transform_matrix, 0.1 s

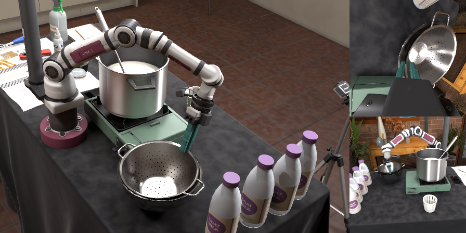R 208 -435 151, -36 -5 -93, -92 -16 37, 14. Camera -521 -1207 1044, 53 61 -59, 79 -61 7
matrix: 0.170 -0.916 -0.364 0.208 -0.985 -0.162 -0.053 -0.435 -0.010 0.368 -0.930 0.151; gripper: 0.014

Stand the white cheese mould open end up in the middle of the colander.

matrix: 0.169 -0.915 -0.366 0.215 -0.985 -0.162 -0.051 -0.434 -0.013 0.369 -0.929 0.181
